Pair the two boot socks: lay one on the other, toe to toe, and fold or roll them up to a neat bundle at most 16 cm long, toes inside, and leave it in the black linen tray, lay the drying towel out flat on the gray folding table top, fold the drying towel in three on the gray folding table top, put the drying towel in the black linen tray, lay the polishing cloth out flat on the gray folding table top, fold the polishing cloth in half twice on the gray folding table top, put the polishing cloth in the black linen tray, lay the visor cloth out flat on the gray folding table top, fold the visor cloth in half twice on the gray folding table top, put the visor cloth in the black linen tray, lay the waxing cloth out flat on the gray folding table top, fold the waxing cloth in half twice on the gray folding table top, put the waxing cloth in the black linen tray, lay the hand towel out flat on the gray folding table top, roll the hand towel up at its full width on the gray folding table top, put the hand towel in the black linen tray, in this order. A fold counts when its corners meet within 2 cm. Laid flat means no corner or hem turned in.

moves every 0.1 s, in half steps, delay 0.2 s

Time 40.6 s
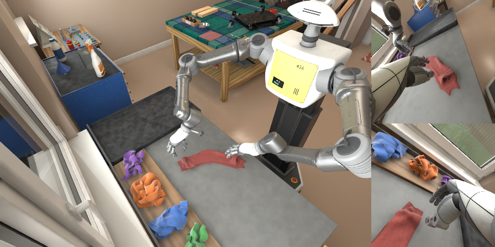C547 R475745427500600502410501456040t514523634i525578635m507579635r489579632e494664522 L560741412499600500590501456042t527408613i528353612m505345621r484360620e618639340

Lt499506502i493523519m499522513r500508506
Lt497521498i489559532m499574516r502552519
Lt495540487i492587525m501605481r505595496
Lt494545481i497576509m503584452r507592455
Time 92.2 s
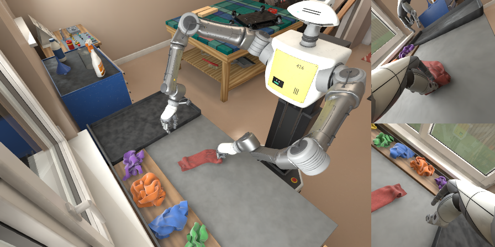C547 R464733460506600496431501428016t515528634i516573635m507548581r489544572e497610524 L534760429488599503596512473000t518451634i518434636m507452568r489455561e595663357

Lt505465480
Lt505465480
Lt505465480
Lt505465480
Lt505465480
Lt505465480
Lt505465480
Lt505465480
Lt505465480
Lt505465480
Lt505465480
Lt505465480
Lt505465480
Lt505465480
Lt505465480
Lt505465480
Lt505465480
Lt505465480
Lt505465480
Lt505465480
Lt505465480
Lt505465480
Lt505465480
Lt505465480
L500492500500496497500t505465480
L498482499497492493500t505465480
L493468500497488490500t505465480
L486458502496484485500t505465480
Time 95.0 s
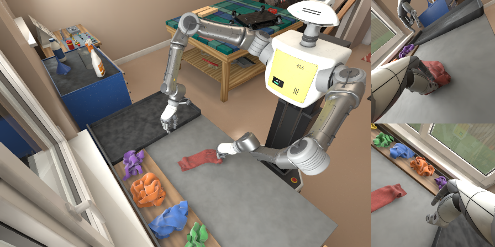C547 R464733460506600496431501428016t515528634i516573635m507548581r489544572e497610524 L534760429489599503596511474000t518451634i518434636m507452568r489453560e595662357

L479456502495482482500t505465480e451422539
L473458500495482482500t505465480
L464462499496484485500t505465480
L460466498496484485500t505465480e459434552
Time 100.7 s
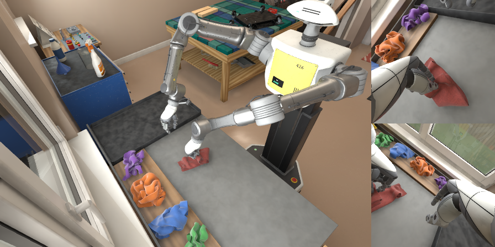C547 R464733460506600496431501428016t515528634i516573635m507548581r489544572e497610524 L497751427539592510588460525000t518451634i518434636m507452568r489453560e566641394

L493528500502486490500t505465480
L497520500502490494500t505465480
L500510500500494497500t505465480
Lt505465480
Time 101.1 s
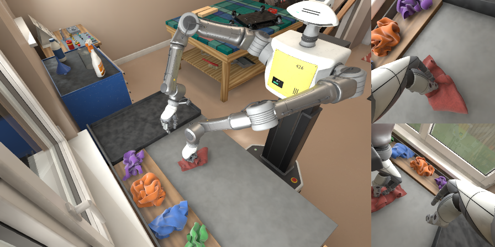C547 R464733461506600496431501428016t515528634i516573635m507548581r489544572e497610524 L494757427545588517581452532000t518451634i518434636m507452568r489453560e565653400

L503498500500500500500t505465480
Lt505465480
Lt505465480
Lt505465480
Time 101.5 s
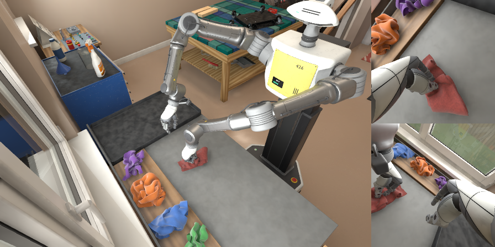C547 R464733460506600496431501428016t515528634i516573635m507548581r489544572e497610524 L494758427546587518580451534000t518451634i518434636m507452568r489453560e565656401

Lt505465480
L504496501t505465480
L506496502t505465480
Lt505465480
Lt505465480
Lt505465480
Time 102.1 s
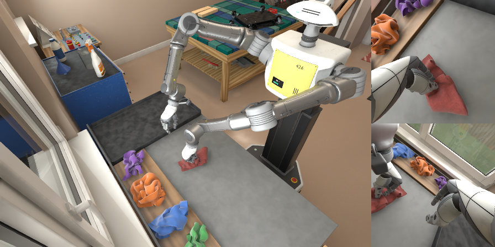C547 R464733460506600496431501428016t515528634i516573635m507548581r489544572e497610524 L494758428546587518580451533000t518451634i518434636m507452568r489453560e565655401

Lt505465480
Lt504465481
L504498498t502477488i504528487m500500502r500501502
L502498497t498502497i500507496m500501508r500503507
Lt496523500i499490499m500501506r500501507
L500498500t496526500i500486500m500501509r500503508
L500498500t496527501i499483502r500501505
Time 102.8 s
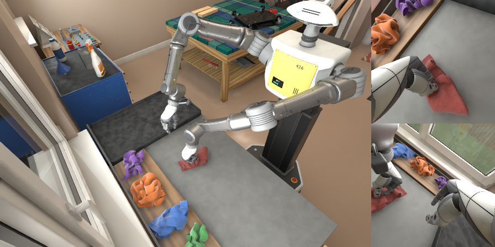C547 R464733460506600496431501428016t515528634i516573635m507548581r489544572e497610524 L494758427546587518580451534000t518454633i517435634m507453572r489455564e565656401

L501498498t498511500i499493501m500500505r500501504
L501496498t500502500i500499500
L501498498t500497500
L501498498
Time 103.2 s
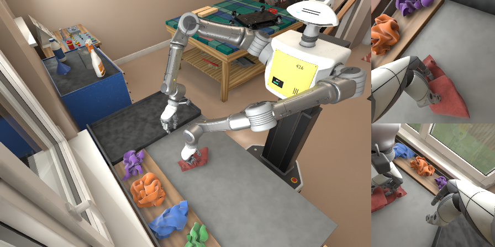C547 R464733460506600496431501428016t515528634i516573635m507548581r489544572e497610524 L493758427546587518580451534027t514480634i516421635m507453580r489456571e565656401

Li499499500
Lt500497500i500501500
Lt500493499i500506499m500500498r500500498
Lt500500501i500499500m499500500r501500500
L503488500499500502500t500498500i500502500
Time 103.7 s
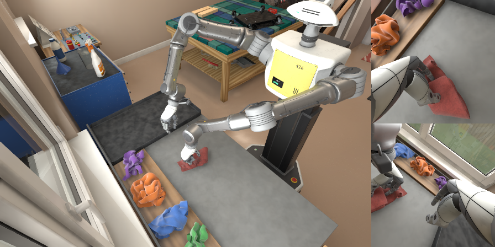C547 R464733460506600496431501428016t515528634i516573635m507548581r489544572e497610524 L493758427546587518580451534023t514477634i516422635m507453580r489456571e565657402

L503476500499500504500t500495499i500505499m500500498r500500498
L504462498498500506500t500502500i500498501m500500501r499500500
L504454498498500506500e498458489
L506454495497502508500m500500502r500500502
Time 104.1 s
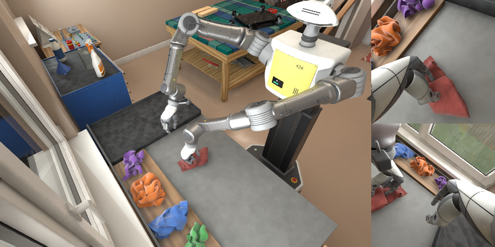C547 R464733460506600496431501428016t515528634i516573635m507548581r489544572e497610524 L493756427545588517581452534018t515473634i517425635m506453579r490456571e565654401

L510458492498506510500
L523460484495508514500
L540462472496510517500e522444444
L557464457496512517500e537458416
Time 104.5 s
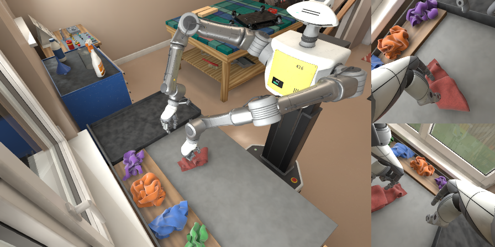C547 R464733461506600496431501428016t515528634i516573635m507548581r489544572e497610524 L493747426540591514584458533023t514477634i517421636m507453580r489456571e566643396

L571466447496512517500
L580470441497512518500
L585476438499512516500
L584482437497510515500
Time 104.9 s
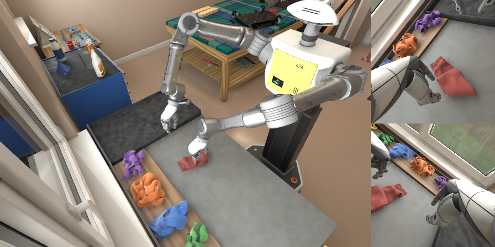C547 R464733460506600496431501428016t515528634i516573635m507548581r489544572e497610524 L503740418529596507591471528023t514477634i517421636m507453580r489456572e573631380

L579486440497510515500e574502415
L576492441498508513500
L574494440499506509500
L575494438499506509500e583508434
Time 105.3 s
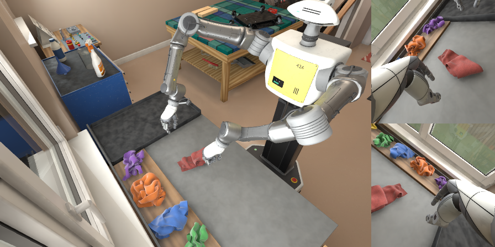C547 R464733460506600496431501428016t515528634i516573635m507548581r489544572e497610524 L520735406516599502596484521023t514477634i517421636m507453580r489456572e589628360

L575494435499506509500
L576496434499506509500
L576496434499504509500e598510447
L575496431499504509500
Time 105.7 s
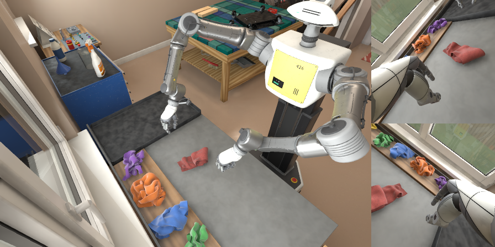C547 R464733460506600496431501428016t515528634i516573635m507548581r489544572e497610524 L535734393508600500598492516023t514477634i517421636m507453580r489456572e608630346

L574498430499504509500
L563500442500504507500
L547500457499504504500e565502484
L526500477
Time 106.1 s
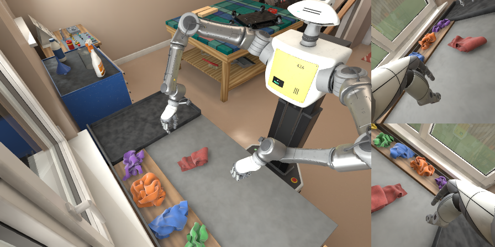C547 R464733460506600496431501428016t515528634i516573635m507548581r489544572e497610524 L551733380501600499599499513023t514477634i517421636m507453580r489456572e631632335

L507500493500500500500
hold
hold
hold
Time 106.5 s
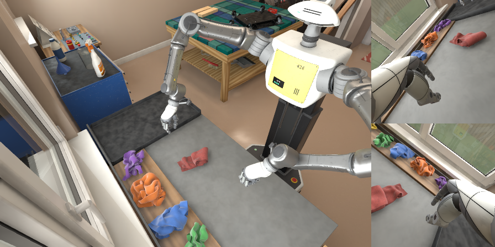C547 R464733460506600496431501428016t515528634i516573635m507548581r489544572e497610524 L557733374499600499599501511023t514477634i517421636m507453580r489456572e640633333

hold
hold
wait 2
R509504484502502501500
R516508463504506501500
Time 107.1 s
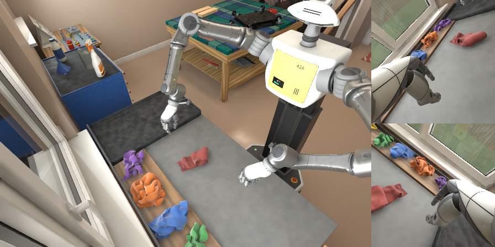C547 R464733460506600496431501428016t515528634i516573635m507548581r489544572e497610524 L557733374499600499599501511023t514477634i517421636m507453580r489456572e640633333

R525514440506510499500
R530518423506514499500e494528432
R532524420507516500500e491542443
R531526424508514499500e491552450
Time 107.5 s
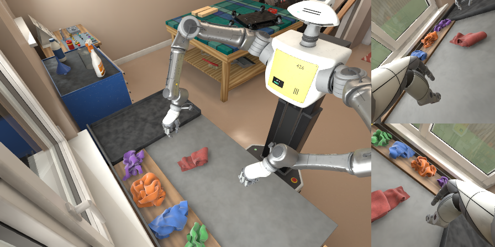C547 R468736451506600499427503432016t515528634i516573635m507548581r489544572e497611517 L557733374499600499599501511023t514477634i517421636m507453580r489456572e640633333

R527528431508514499500e492560455 L500498503
R522530437506514499500
R520534443506514499500
R520534448506514499500
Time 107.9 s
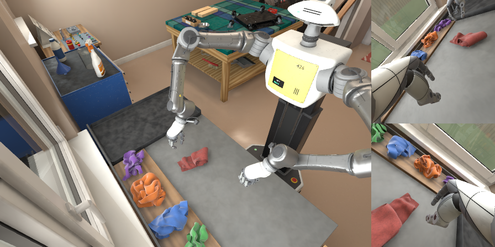C547 R474742435507600504420508441016t515528634i516574635m507548581r489544572e495621507 L557733374499600499599501511023t514477634i517421636m507453580r489456572e640633333

R516536453504512501500
R511538456502510501500
R510540465500510500500
R506540475499508502500
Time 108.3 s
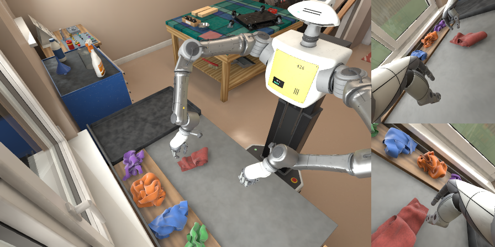C547 R477750424509599508415511449016t515528634i516574635m507548581r489544572e497630494 L557733374499600499599501511023t514477634i517421636m507453580r489456572e640633333

R504538488499504502500
R502532497
R500528500
R499524502
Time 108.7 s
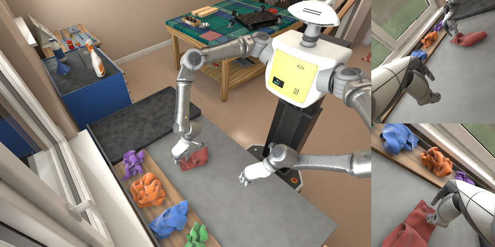C547 R478758419509599508412512453016t515528634i516574635m507548581r489544572e499638487 L557733374499600499599501511023t514477634i517421636m507453580r489456572e640633333

R500518503
R500510503
hold
R500500503
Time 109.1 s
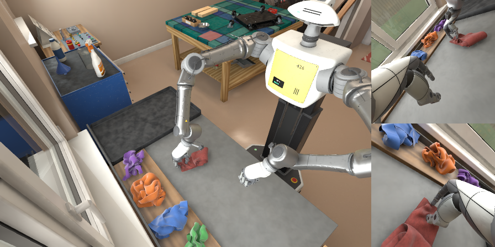C547 R478763419509599507412511453016t515528634i516574635m507548581r489544572e499643485 L557733374499600499599501511023t514477634i517421636m507453580r489456572e640633333

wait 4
R501498506
hold
hold
hold
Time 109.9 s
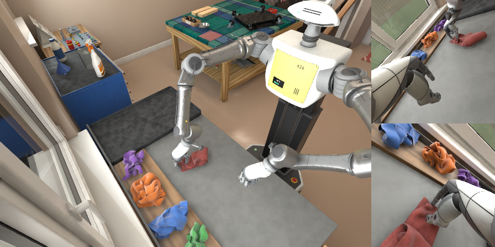C547 R478764419509599507412511453016t515528634i516573635m507548581r489544572e499644485 L557733374499600499599501511023t514477634i517421636m507453580r489456572e640633333

hold
R500500503
R500502503
R502504504
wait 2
R502504504
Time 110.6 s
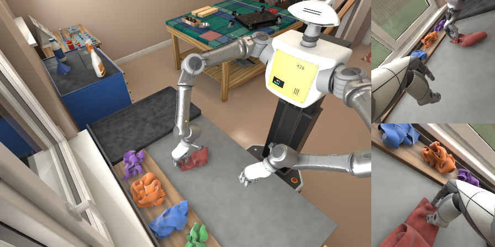C547 R477764419509599507412511453016t515528634i516573635m507548581r489544572e499644485 L557733374499600499599501511023t514477634i517421636m507453580r489456572e640633333

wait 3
Rt501502500i500500501
Rt501506500i500496500
hold
Rt501505500i500494500
R505502503t501505500
Rt501505500i501495500
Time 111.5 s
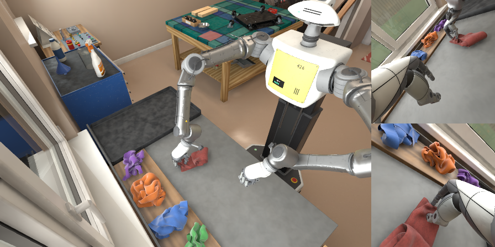C547 R477764419508599507412511453012t515531634i516571636m507547581r489544572e499644485 L557733374499600499599501511023t514477634i517421636m507453580r489456572e640633333

Rt501505500i501493500
R502504504t501505500
Rt501506500i500494500
R502502504t501507500i501493500
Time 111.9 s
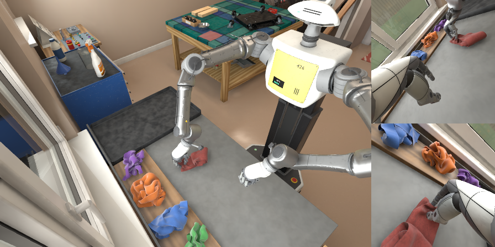C547 R477764419509599507412511453005t516535635i517566636m507547581r489544572e499644485 L557733374499600499599501511023t514477634i517421636m507453580r489456572e640633333

Rt501508499i501493499
Rt500503499i501492499
Rt501504498
Rt502518494i502485494m500500498r500500498
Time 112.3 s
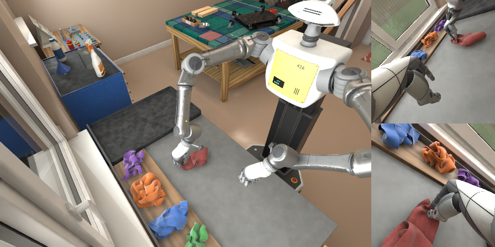C547 R478764420509599507412511453000t516538636i518559637m507547581r489544572e499644486 L557733374499600499599501511023t514477634i517421636m507453580r489456572e640633333

Rt504532488i505472487m500500496r500500497
Rt506541479i508463478r500500497
Rt505540480m500500497r500500497
Rt505540479m500500497r500500497
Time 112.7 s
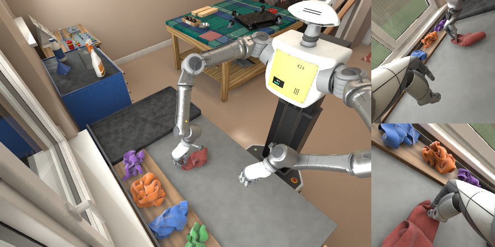C547 R478764420509599507412511453000t517540635i518556636m507548579r489544570e499644486 L557733374499600499599501511023t514477634i517421636m507453580r489456572e640633333

Rt506540479m500500497r500500497
Rt506540479m500500497r500500497
Rt505540479m500500497r500501497
Rt505540479m500500497r500501497
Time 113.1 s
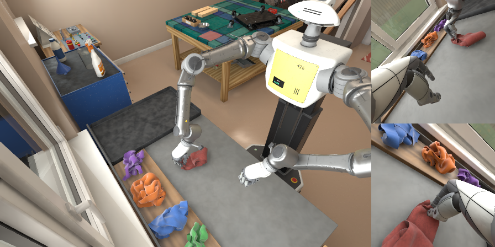C547 R478764420509599507412511453000t517541635i518556636m507548575r489544566e499644486 L557733374499600499599501511023t514477634i517421636m507453580r489456572e640633333

R504496505498500503500t505540479m500500497r500501497
R508488506498500506500t505540479m500500497
R513478506496500509500t505540479m500501497r500501498
R517468507494500513500t505540479
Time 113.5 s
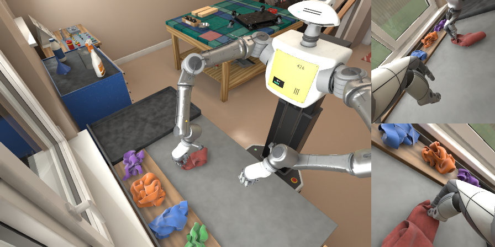C547 R478763420508599507412510453000t517541635i518556636m507548571r489545562e499643486 L557733374499600499599501511023t514477634i517421636m507453580r489456572e640633333

R522464511492502514500t505540479r500502499
R525466513493504517500t505540480
R527470514493504517500t505540480
R528474512494504515500t505539480
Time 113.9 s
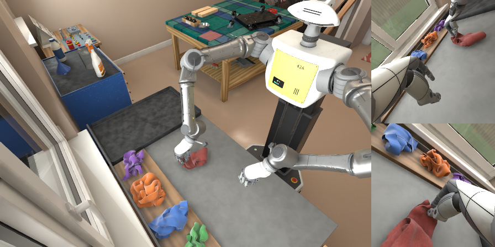C547 R480758421500600502412501453000t517541635i518556636m507549568r489546560e498638487 L557733374499600499599501511023t514477634i517421636m507453580r489456572e640633333

R530480513494504515500t505539480
R533484516493504517500t505539480
R535486517493506517500t505539480
R535488517493506517500t505539480
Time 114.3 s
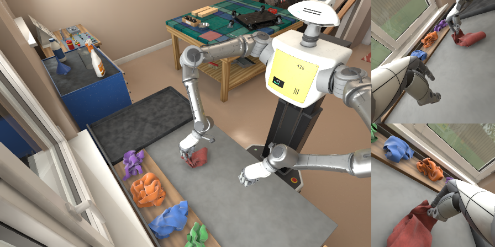C547 R485752423488599497411488456000t517541635i518556636m507549568r489547560e498636489 L557733374499600499599501511023t514477634i517421636m507453580r489456572e640633333

R531494515494504513500t505539480
R524498512496502509500t505539480
R513498509498502506500t505539480
Rt505539480
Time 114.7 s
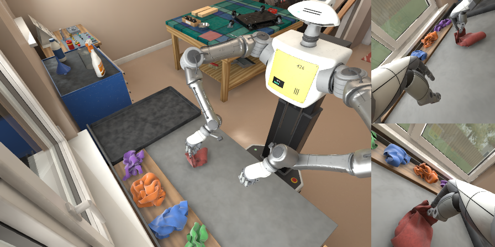C547 R491750426477597492412476460000t517541635i518556636m507549568r489547560e498638488 L557733374499600499599501511023t514477634i517421636m507453580r489456572e640633333

Rt505539480
Rt505539480
Rt505539480
R508500503499500504500t505539480
R517500507498502506500t505539480
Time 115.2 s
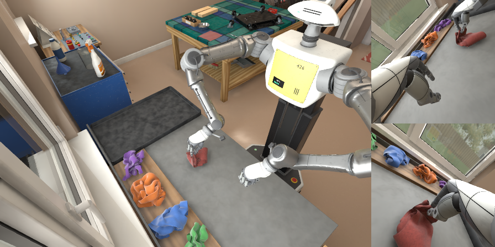C547 R493750426475596491412473461000t517541635i518556636m507549568r489547560e498639487 L557733374499600499599501511023t514477634i517421636m507453580r489456572e640633333

R525504510496502509500t505539480
R528508512495502511500t505539480
R530514513494504513500t505539480
R528514515495504514500t505539480
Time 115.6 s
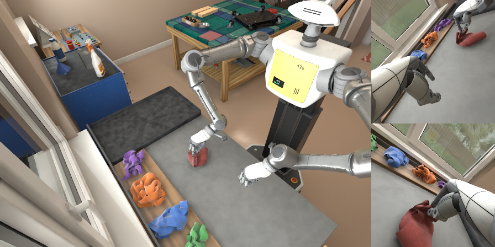C547 R495750427471595490413469462000t517541635i518556636m507549568r489547560e499641486 L557733374499600499599501511023t514477634i517421636m507453580r489456572e640633333

R527516514496504512500t505539480
R524516512496504509500t505539480
R522520511496502509500t505539480
R522522511497502508500t505539480
